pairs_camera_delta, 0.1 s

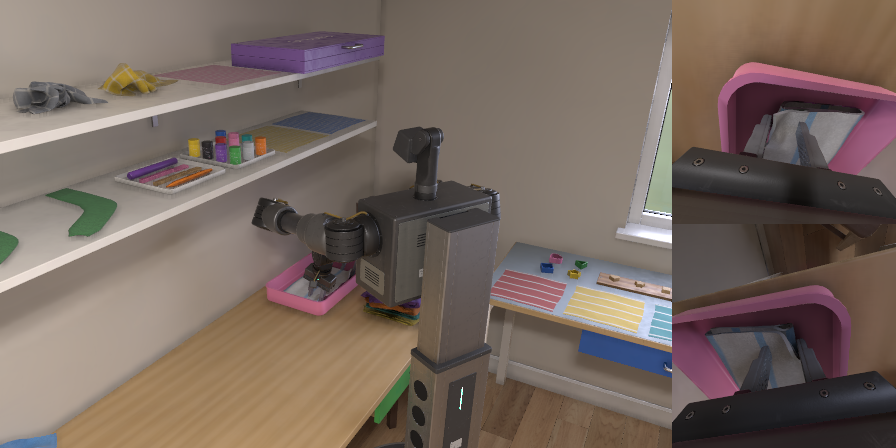R 48 185 2463, -32 87 38, 83 45 -33, 36. L -74 265 2263, -18 77 61, -83 -45 33, 36. Base. Camera 1152, 2 -92 -38

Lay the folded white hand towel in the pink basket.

R: position x=+5 y=-2 z=-3 rotation rx=-0.1 ry=+0.0 rz=-0.2 | L: position x=+4 y=-1 z=-3 rotation rx=+0.0 ry=-0.1 rz=+0.0 | base forward=+0 left=+0 turn_left=+0.0
